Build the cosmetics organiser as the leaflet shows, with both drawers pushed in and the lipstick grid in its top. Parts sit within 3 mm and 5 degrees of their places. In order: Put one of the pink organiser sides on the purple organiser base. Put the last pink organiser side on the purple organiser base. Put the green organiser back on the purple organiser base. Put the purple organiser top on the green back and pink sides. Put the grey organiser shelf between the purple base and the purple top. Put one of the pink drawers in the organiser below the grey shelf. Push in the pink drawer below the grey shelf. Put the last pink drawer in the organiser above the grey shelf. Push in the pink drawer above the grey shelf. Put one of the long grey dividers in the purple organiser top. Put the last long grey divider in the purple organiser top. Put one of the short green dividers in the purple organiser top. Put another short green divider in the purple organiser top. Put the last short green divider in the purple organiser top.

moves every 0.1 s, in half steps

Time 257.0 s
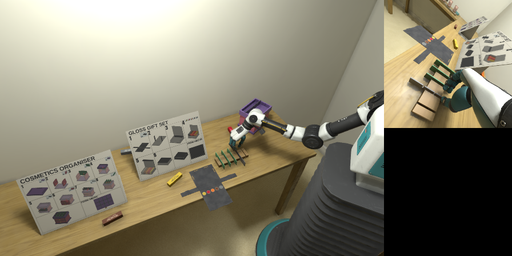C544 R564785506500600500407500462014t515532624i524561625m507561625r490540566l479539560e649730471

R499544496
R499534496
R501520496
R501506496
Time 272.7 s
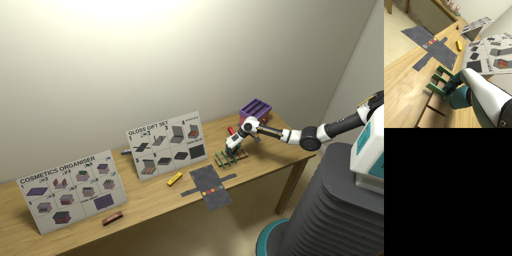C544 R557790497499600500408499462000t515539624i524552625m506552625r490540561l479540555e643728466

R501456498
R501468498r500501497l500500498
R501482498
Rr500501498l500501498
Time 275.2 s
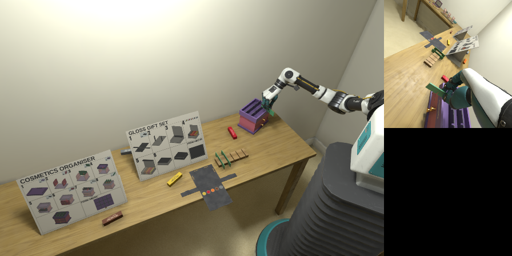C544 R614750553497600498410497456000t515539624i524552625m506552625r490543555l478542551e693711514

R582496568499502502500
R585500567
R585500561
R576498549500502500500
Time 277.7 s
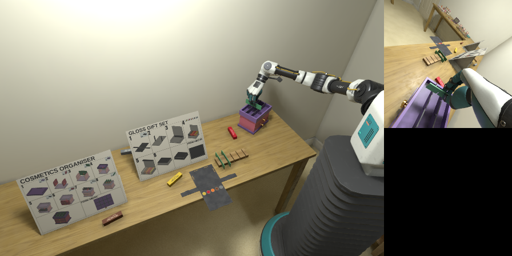C544 R595751567497600496429495429000t515539624i523552625m506552625r490543555l478542551e675698539

hold
hold
hold
hold
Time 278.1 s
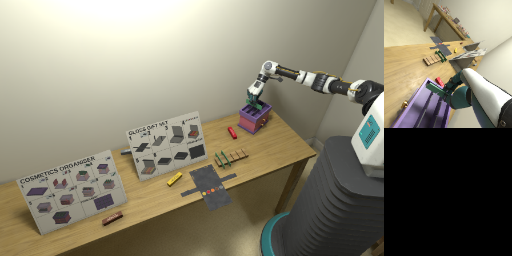C544 R596750566496600496429495430000t515539624i523552625m506552625r490543555l478542551e675698538

hold
hold
hold
hold
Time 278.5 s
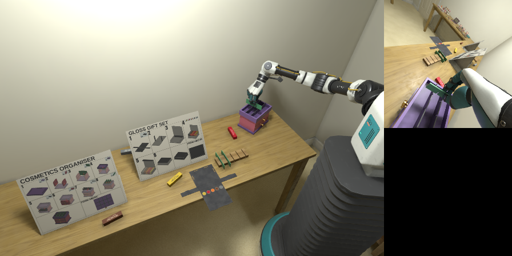C544 R596750566496600496429495430000t515539624i523552625m506552625r490543555l478542551e675698538

hold
hold
hold
R498510493500502500500
R496524489
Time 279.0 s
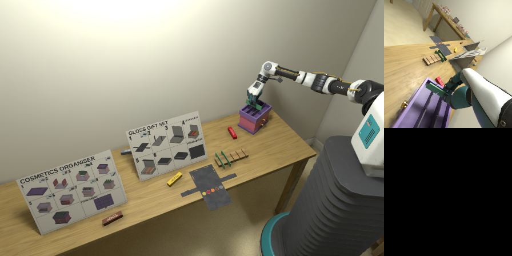C544 R595751566496600496429495430000t515539624i523552625m506552625r490543555l478542551e674698538

R498530490500502500500
R499524494
R500514497
hold
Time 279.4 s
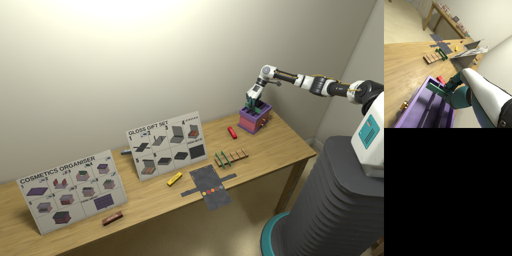C544 R595757566496600496428495431000t515539624i523552625m506552625r490543555l478542551e673701536

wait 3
R503496497
hold
R504496495
hold
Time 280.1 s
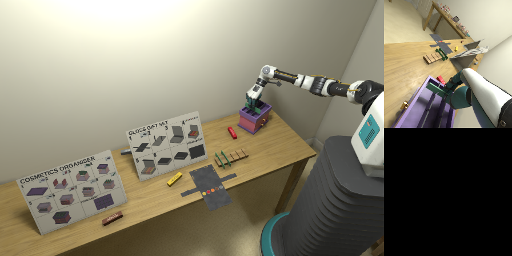C544 R595757565496600496428495431000t515539624i523552625m506552625r490543555l478542551e673701536

R503498497
R500502497
R501504498498500499500
R501504498497500495500
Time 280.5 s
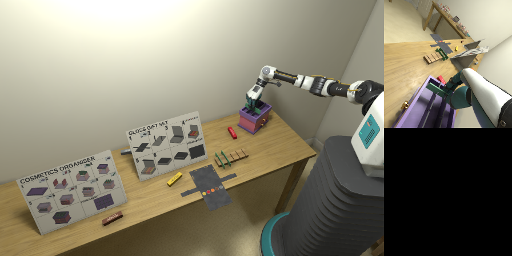C544 R595758565497600496428495430000t515539624i523552625m506552625r490543555l478542551e672702536

R501502498497500495500
R500502497
R501502498
R501502498
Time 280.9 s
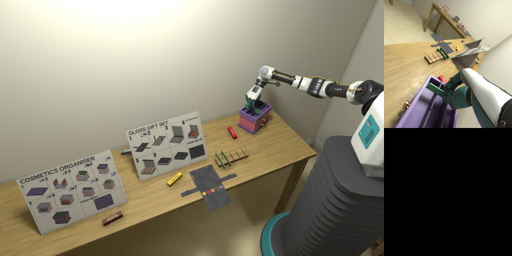C544 R595759566499600494428495431000t515539624i523552625m506552625r490543555l478542551e669703535

R500500497
R500500497
R503502497503500503500
R504504495505500504500
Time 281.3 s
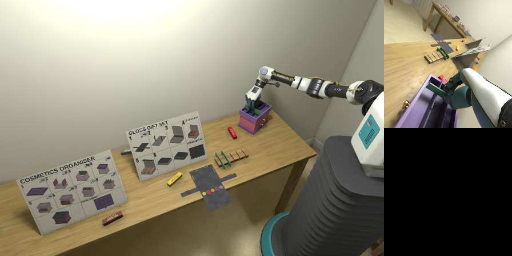C544 R595760566499600494428495431000t515539624i523552625m506552625r490543555l478542551e669703534

R507502495505500504500
R504498495
hold
hold
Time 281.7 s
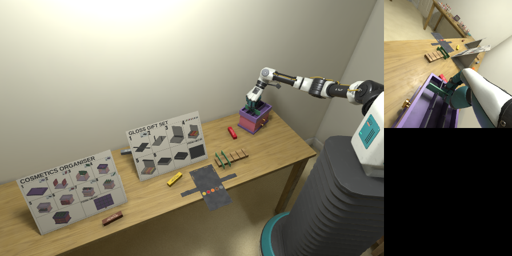C544 R595761566497600497428496430000t515539624i523552625m506552625r490543555l478542551e672703535

hold
hold
R503498497
hold
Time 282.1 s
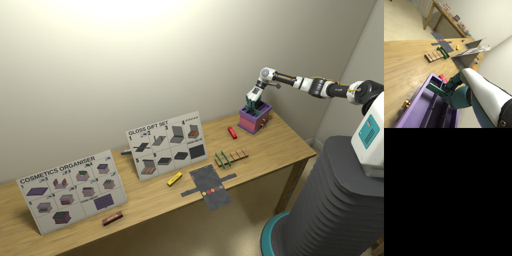C544 R595761566497600497428495430000t515539624i523552625m506552625r490543555l478542551e672703535

R503500497
hold
R504498498
hold
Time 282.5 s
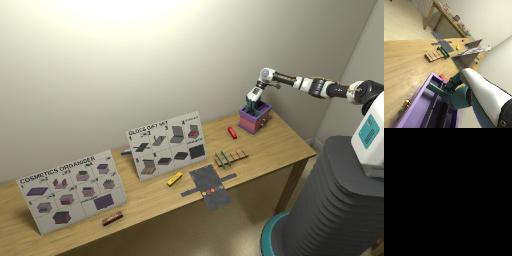C544 R595762566497600497428495430000t514539624i523552625m506552625r490543555l478542551e672703535

R503498500
R503498500
R504498498
R504498498
